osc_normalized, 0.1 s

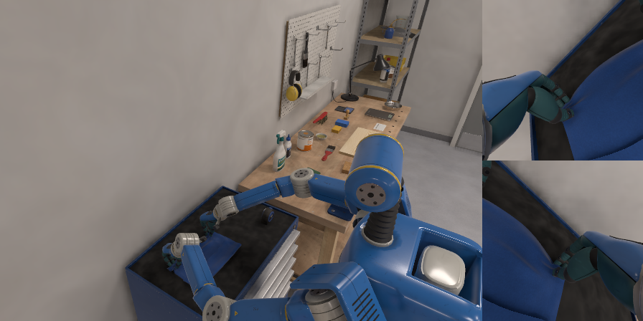R 727 -118 979, 0 0 -100, 100 -4 0, 2, tips 15 34 125, 21 51 126, 5 51 126. L 734 99 977, 0 0 -100, -100 4 0, 14, tips 15 -30 125, 21 -60 126, 4 -60 126. Base. Camera 18 738 2059, 45 -72 -53, -84 -54 2

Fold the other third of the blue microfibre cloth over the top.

[0.000, 0.000, 0.000, 0.000, 0.000, 0.000, 1.00, 0.000, 0.000, 0.000, 0.000, 0.000, 0.000, 0.000, 0.000, 0.000, 0.000, 0.000, 0.000, 0.000, 0.000, 0.000, 0.94, 0.000, -0.015, 0.000, 0.000, 0.015, 0.000, 0.000, 0.015, 0.000, 0.000, 0.000, 0.000]
